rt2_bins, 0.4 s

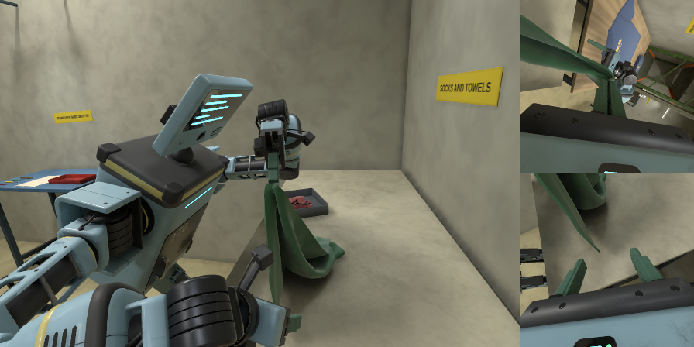R 483 -320 963, 17 73 -66, 97 -23 0, 74. L 464 -172 1162, 14 -81 -57, 10 -57 82, 3. Base. Camera 595 -671 1326, -29 92 -28, 96 28 -9

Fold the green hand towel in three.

0 106 161 100 131 127 134 83 128 128 128 128 128 128 255 128 128 128
